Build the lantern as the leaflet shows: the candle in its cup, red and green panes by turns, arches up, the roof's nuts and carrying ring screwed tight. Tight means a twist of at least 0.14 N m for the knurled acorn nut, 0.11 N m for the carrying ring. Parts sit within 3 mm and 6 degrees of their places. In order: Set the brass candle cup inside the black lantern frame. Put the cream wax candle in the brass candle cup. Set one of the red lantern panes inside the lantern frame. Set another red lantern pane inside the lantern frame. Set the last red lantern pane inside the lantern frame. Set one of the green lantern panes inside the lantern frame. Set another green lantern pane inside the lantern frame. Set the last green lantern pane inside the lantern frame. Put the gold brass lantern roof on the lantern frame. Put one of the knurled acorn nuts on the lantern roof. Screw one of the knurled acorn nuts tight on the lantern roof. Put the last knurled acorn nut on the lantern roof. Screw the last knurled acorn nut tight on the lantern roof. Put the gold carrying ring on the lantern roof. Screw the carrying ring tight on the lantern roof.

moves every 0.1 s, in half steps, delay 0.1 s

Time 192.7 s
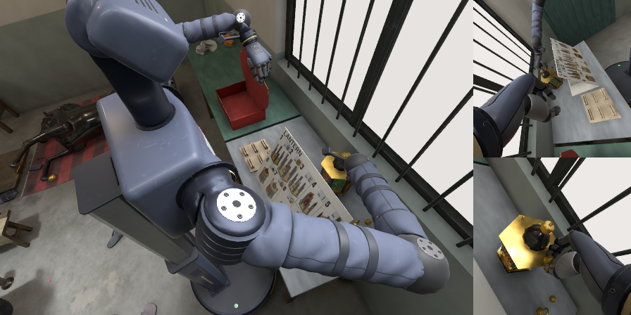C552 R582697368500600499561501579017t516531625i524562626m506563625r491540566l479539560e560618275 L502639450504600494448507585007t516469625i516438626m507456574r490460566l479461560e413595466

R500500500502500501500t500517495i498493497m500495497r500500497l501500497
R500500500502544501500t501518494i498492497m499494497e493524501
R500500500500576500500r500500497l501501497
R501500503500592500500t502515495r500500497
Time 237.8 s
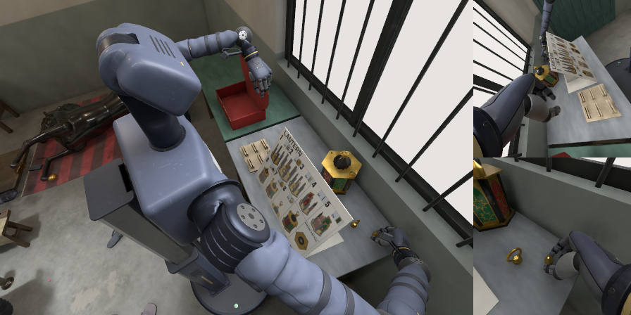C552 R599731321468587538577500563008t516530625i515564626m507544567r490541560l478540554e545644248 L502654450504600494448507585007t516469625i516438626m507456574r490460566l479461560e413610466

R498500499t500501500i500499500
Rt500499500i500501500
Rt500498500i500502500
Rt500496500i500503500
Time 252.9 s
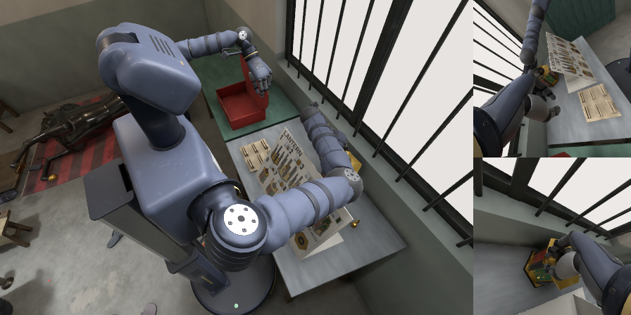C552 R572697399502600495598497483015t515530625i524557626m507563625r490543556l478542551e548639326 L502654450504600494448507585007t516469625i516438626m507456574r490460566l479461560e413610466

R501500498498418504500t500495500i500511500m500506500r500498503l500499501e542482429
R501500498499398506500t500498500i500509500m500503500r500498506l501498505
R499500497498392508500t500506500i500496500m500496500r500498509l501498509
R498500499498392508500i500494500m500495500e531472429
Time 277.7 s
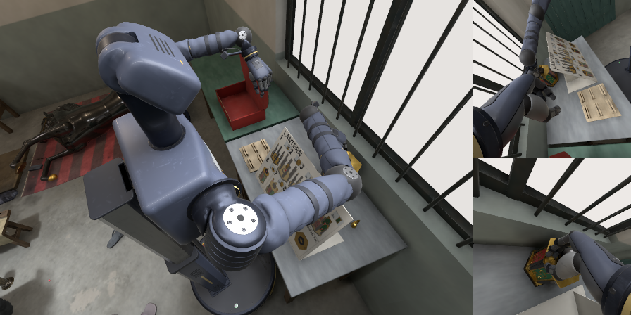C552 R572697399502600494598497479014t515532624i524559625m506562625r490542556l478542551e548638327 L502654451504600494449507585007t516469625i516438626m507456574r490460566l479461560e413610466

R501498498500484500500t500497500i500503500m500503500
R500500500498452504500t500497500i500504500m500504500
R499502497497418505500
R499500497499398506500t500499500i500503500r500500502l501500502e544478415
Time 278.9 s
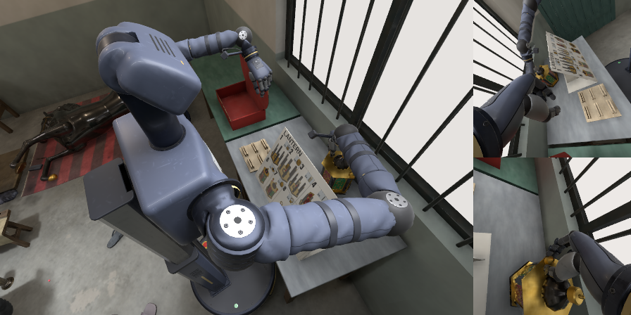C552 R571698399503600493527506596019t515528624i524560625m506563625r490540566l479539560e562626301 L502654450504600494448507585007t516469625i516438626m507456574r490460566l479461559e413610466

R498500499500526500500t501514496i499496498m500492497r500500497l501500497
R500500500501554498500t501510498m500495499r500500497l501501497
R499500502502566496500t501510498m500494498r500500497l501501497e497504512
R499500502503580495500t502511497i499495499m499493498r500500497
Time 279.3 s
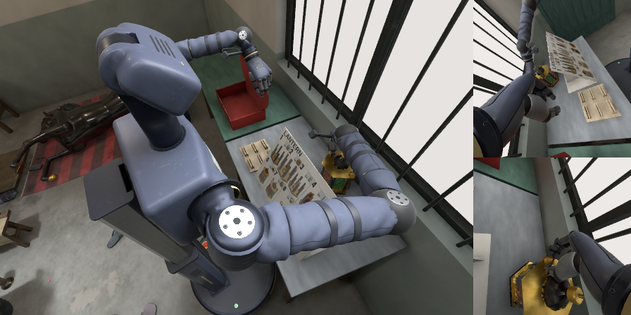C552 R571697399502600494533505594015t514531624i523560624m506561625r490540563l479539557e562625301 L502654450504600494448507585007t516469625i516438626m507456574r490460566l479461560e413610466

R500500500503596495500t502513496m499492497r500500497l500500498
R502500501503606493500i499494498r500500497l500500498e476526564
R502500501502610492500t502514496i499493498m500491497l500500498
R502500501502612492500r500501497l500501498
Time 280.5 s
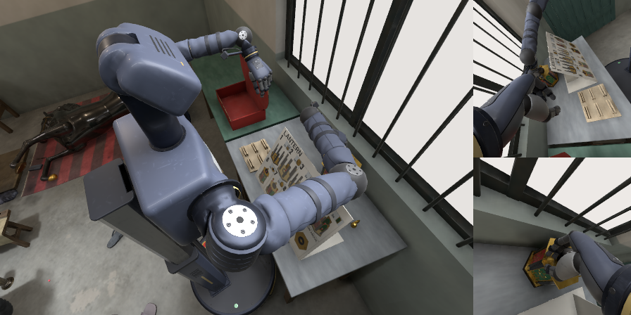C552 R572697399503600495598496482016t514529624i524560625m506561626r490541558l478541552e550635326 L502654450504600494449507585007t516469625i516438626m507456574r490460566l479461560e413610466

R500500500498426504500e537480440
R501500498497402505500t500499500m500502500
R499500497497394507500t501501500i500502501r500499504l501499504
R497500496498394508500t501505501i500497501m500495500r500500508l501498507e532476422
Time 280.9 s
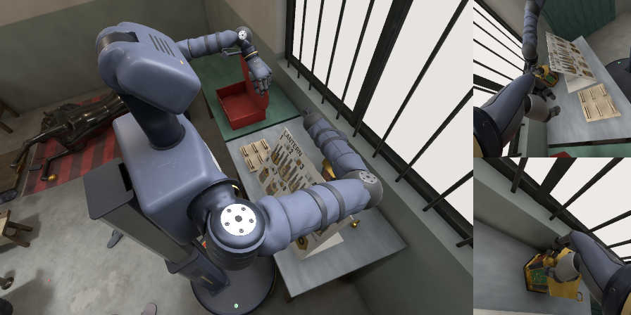C552 R572697399503600494598498519023t514526624i524564625m506565625r490541558l478541553e556631316 L502654451504600494448507585007t516469625i516438626m507456574r490460566l479461560e413610466

R498498499498394508500
R498500499499404506500t501505500i500494500m500494500e520460458
R498500499500418504500t500501500i500494500m500499500
R498498499499430506500i500494500
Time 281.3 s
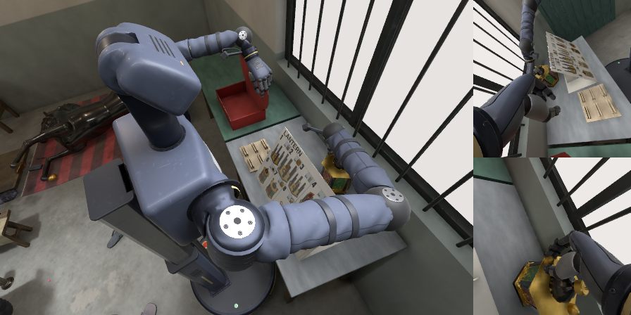C552 R571697399503600493551505586016t515530625i524561626m506561626r490540566l479539559e561625303 L502654450504600494448507585007t516469625i516438626m507456574r490460566l479461560e413610466

R500498500500446504500t500507498i499497498m500497498
R500498500501472503500t501513496i499496497m500493497r500500498l500501498
R499500497502504501500t501517495i498495497m500492497r500500497l501500497
R498498499501538498500t501513497i499495499m500494498l501500497e496524494
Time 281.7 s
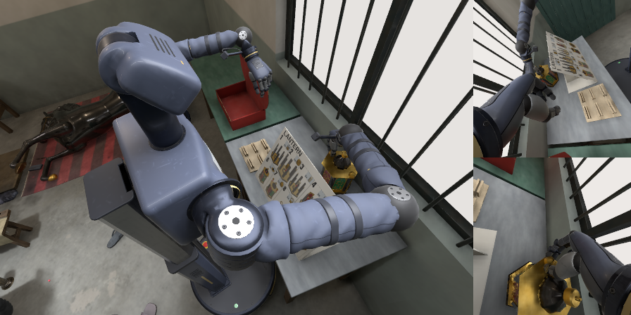C552 R571697399503600494515506599015t515530625i524559626m506561625r490541566l479539560e562623302 L502654450504600494448507585007t516469625i516438626m507456574r490460566l479461559e413610466

R499498502500562496500t501512497i499495499r500500497l501500497e491542496
R499498502503576495500t502513496i499494498m499492497r500500497
R499500502503590495500t502514496i499493498l500500498
R501500503503602493500t502516495i498493497m499490496r500500497l500500498
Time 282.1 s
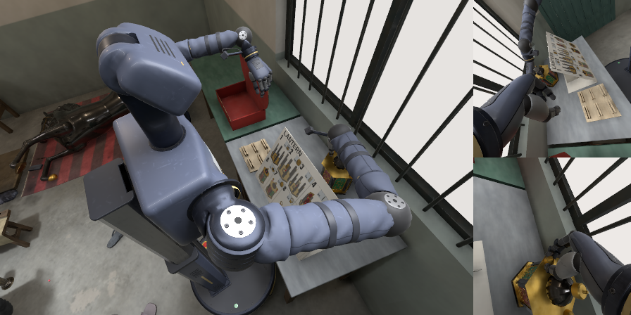C552 R571697399502600494551504586014t515532625i524559626m506561626r490540561l479539555e561629302 L502654450504600494448507585007t516469625i516438626m507456574r490460566l479461559e413610466

R501498503502610492500l500500498e470528572
R502498501502612492500m500491496r499501497l500501498
R502498501502614492500
R503498499502604492500e450514592
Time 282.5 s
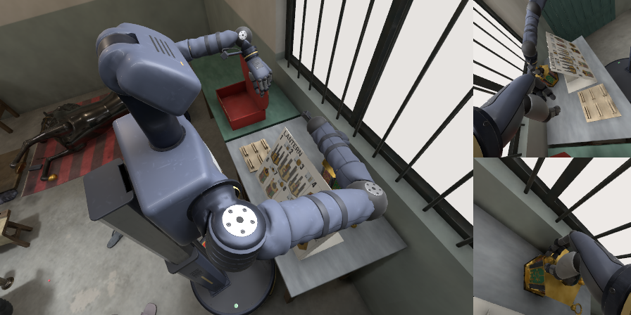C552 R572697399502600495593501536013t514532624i523559625m506561626r491540559l479539553e555635315 L502654450504600494448507585007t516469625i516438626m507456574r490460566l479461560e413610466

R501498498501564494500i499493498r500501499l500501499
hold
R501498498498504499500
Rt503511497i499495498m500493497r500501499l500501499
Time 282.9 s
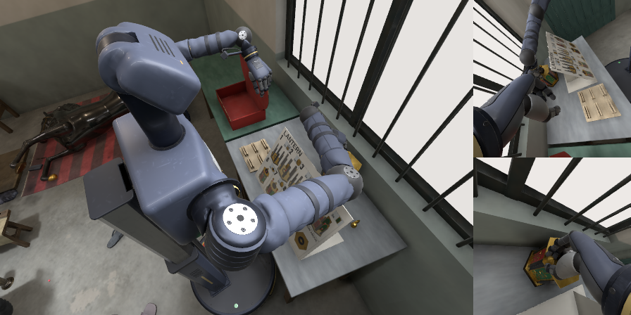C552 R572697399502600495597497478013t514532624i524559625m506561626r490542557l478541552e548637327 L502654451504600494449507585007t516469625i516438626m507456574r490460566l479461560e413610466

hold
Rr500501499
Rt501508498i499496499m500495498
R501498498500494500500t500502500i500499500m500498500
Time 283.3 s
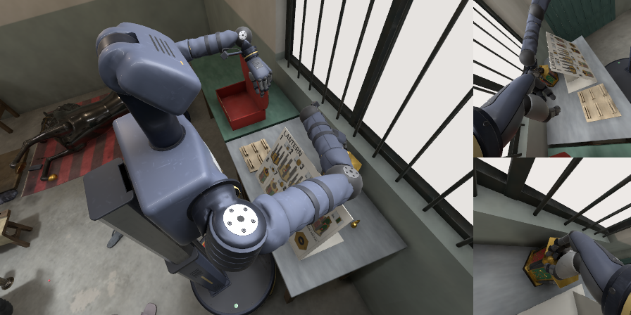C552 R572697399502600494597496478013t515532624i524559625m506561626r490543556l478542551e548637327 L502654450504600494448507585007t516469625i516438626m507456574r490460566l479461559e413610466

R501498498500490500500t500499500i500501500m500501500r500499500
R500500500500488500500t500498500i500502500m500502500
R498500499500480500500t500497500i500504500m500504500
R500500500498446504500t500496500i500505500m500505500r500500501l500499501
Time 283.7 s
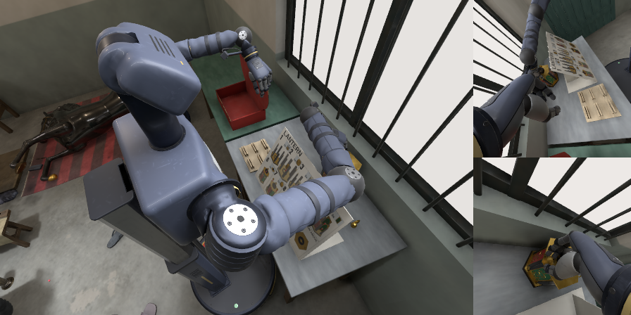C552 R572697399503600494599497484017t515529625i524561625m506562626r490542556l478542551e549637326 L502654450504600494448507585007t516469625i516438626m507456574r490460566l479461559e413610466

R500500500497412505500i500505500m500505500r500499502l500498504
R499500497499396506500m500503499r500499506l500499503e544476415
R497500496498394508500t500508499i500495500m500493499r500499509l501498508
R496498498498394508500t500508500m500494500l501499506
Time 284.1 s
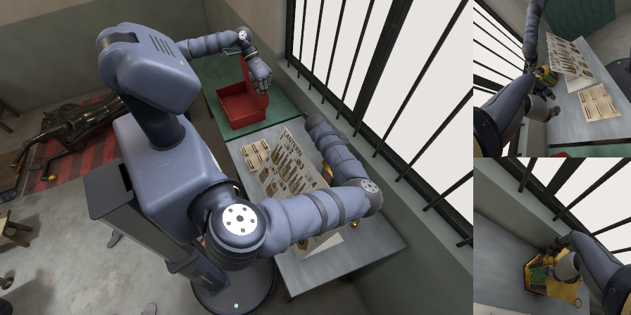C552 R572697399503600494593500537026t515526625i524566625m506568626r490541559l478540554e556634313 L502654451504600494448507585007t516469625i516438626m507456574r490460566l479461560e413610466

R497498501499396506500i500494500m500495500e522470444
R497498501499408506500t500501500i500498500e518460466
R500498500499422506500t500507498i499497499m500496498r500500499l500500499
R500498500500434504500t500513496i499495498m500493497r500500497l500500497
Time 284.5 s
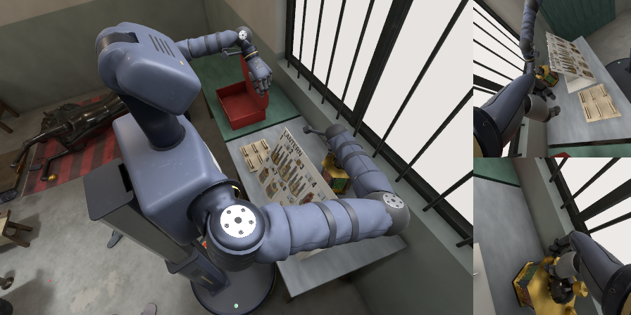C552 R571697399503600493543505590016t515531625i524561626m506563626r490541566l479539559e561628302 L502654450504600494448507585007t516469625i516438626m507456574r490460566l479461559e413610466

R500498500501462503500t501516494i499493497m500492496l501500497
R500498500502494501500t500513495i499495498m500494497r500500497
R499498502501530498500t500510497i499497499m500495498r500500497l501501498e496516498
R499498502501560498500l501501498
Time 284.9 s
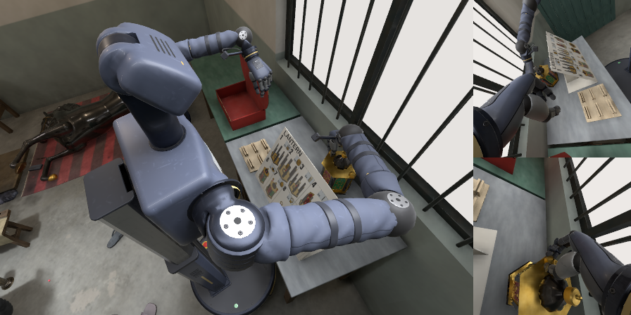C552 R571697399503600494516505599013t516532624i524560625m506562625r490540563l479539557e562626301 L502654450504600494448507585007t516469625i516438626m507456574r490460566l479461560e413610466

R499498502502576496500t500511497r500500497l500500498
R502498501503590495500t501513496i499496499m500494498l500500498
R502498501502602492500t501515495i499494498m500492497r500501497l500500498
R502498501502610492500l500501498e472526573
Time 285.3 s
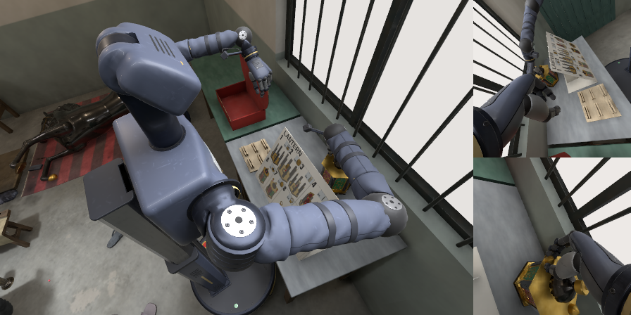C552 R571697399501600494563504578014t515532624i524560625m506562625r490540559l479540554e560631303 L502654450504600494448507585007t516469625i516438626m507456574r490460566l479461560e413610466

R504498502502614490500r499501498
R504498502502614490500r499501498l500501499
R503498499502606492500e450516592
R501498498500568496500
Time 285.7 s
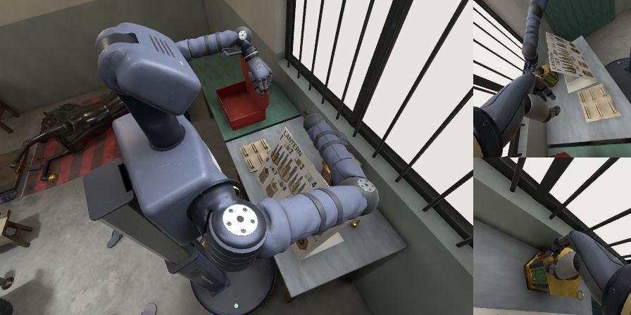C552 R572697399502600495600498508013t514532624i524559625m507562625r490542557l479541552e552637319 L502654450504600494448507585007t516469625i516438626m507456574r490460566l479461560e413610466

Rt502511497i499496499m499494498r500501499
R501496498498500499500t501504499i500499500m500498499r500501500
R501496498498492499500t500499500i500501500m500501500r500499500
R503498499500490500500t500498500i500502500m500502500r500499500
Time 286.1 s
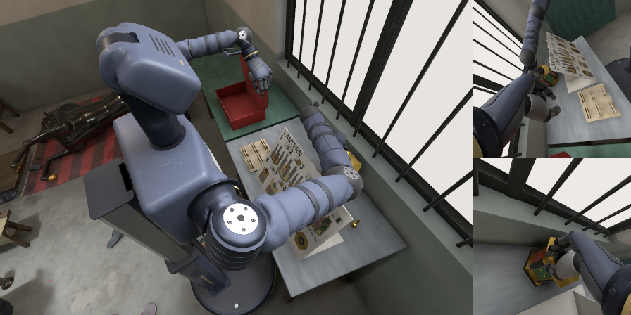C552 R572697399502600494598497479014t514532624i524560625m506562626r490543556l478541551e548638327 L502654451504600494448507585007t516469625i516438626m507456574r490460566l479461559e413610466

R501498498500482500500t499497500i500503500m500503500
R500500500499450502500t500497500i500504500m500504500
R500500500497414505500t500497500
R499500497497396507500i500503500r500500503l500499502e544476415
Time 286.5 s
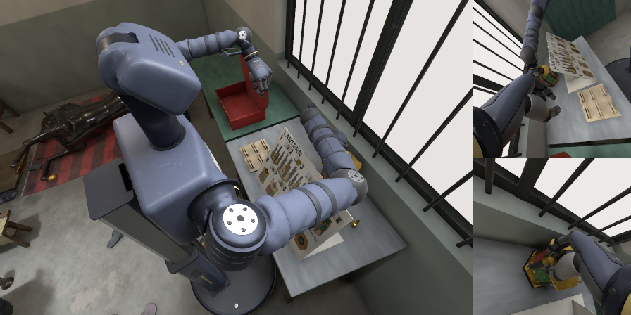C552 R572697399503600494600497498021t514528624i524563625m506566626r490541556l478541551e551637322 L502654451504600494448507585007t516469625i516438626m507456574r490460566l479461559e413610466

R497500496498394508500t501505500i500496500m500495499r500499510l500498508
R497500496498394508500r500499509e531470424
R496502498498394508500t501505500m500494500
R498500499499406506500t500499500i500497500m499500500e519462465
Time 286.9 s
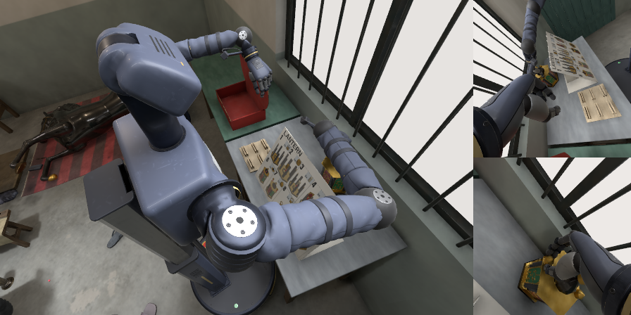C552 R571697399502600493573503568018t515530624i524562625m507563625r490540565l478539558e559632306 L502654450504600494448507585007t516469625i516438626m507456574r490460566l479461560e413610466

R498500499499418506500t500506498i499498499m500498499l501500500
R498498499500432504500t500512496i499496498m500496497r500500497l501501498e508470497
R500498500503460504500t501516495i498493497m500493497
R500498500502492501500t501512497i499494499m500494498r500500497l501500497
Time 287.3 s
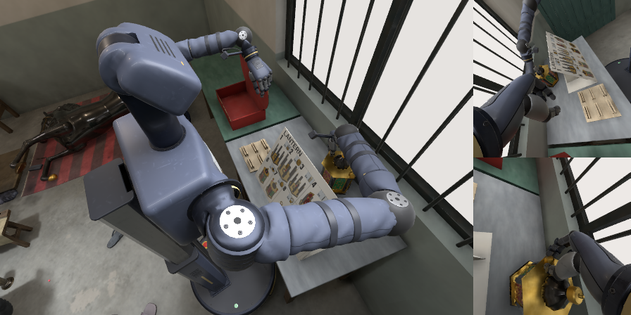C552 R571698399503600493520506598015t516532624i524561625m506563625r490540565l479539559e562625301 L502654450504600494448507585007t516469625i516438626m507456574r490460566l479461560e413610466

R499498502501528498500t500510497i499496499m500496499r500500497l500500498
R499498502501554498500t500509498l500500498
R499498502502568496500t501510497m500495498r500500497l500500498e497504512
R502498501503582495500t502511497i499495499m500494498r500500497l500501498
